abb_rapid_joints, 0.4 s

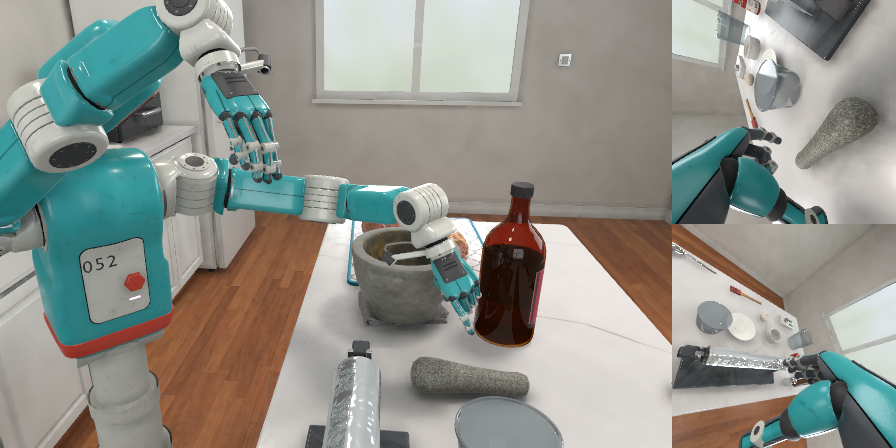R joints 137 -19 -84 25 -91 97 -136, 376 76 371, 0 0 -100, 100 0 0, 63, tips 10 -8 81, 14 69 82, 3 70 83, -8 70 80, -19 69 68. L joints 71 61 -52 68 69 -68 -32, 430 367 115, 4 38 -92, -90 42 13, 46, tips 10 6 79, 10 -70 80, 4 -29 49, -6 -26 43, -14 -26 39. Torso joints 414. Camera 815 -175 500, -72 59 -36, 63 77 0
T_ROB_R: MoveAbsJ [136.9,-18.6,-84.1,24.9,-90.9,97.1,-136.1], vmax, fine, tool0;
T_ROB_R: g_MoveTo 63.4;
T_ROB_R: Set_thumb [9.8,-7.6,81.3];
T_ROB_R: Set_index [13.9,69.4,82.1];
T_ROB_R: Set_middle [2.6,69.7,82.7];
T_ROB_R: Set_ring [-8.3,70.1,80.3];
T_ROB_R: Set_little [-18.6,68.6,67.6];
T_ROB_L: MoveAbsJ [70.9,60.9,-51.5,67.7,68.5,-67.6,-31.6], vmax, fine, tool0;
T_ROB_L: g_MoveTo 45.6;
T_ROB_L: Set_thumb [10.0,6.4,79.2];
T_ROB_L: Set_index [9.9,-69.5,79.7];
T_ROB_L: Set_middle [4.4,-28.7,48.6];
T_ROB_L: Set_ring [-6.4,-26.3,43.2];
T_ROB_L: Set_little [-14.0,-25.7,39.4];
Set_torso [414.2];

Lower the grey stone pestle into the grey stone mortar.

T_ROB_R: MoveAbsJ [137.0,-18.8,-84.1,24.7,-90.9,97.2,-136.1], vmax, fine, tool0;
T_ROB_L: MoveAbsJ [70.2,56.8,-57.1,64.6,65.9,-58.4,-30.5], vmax, fine, tool0;
T_ROB_L: g_MoveTo 47.2;
T_ROB_L: Set_thumb [10.3,7.8,79.1];
T_ROB_L: Set_index [10.0,-69.6,80.1];
T_ROB_L: Set_middle [4.4,-28.7,48.4];
T_ROB_L: Set_little [-13.5,-25.7,38.9];
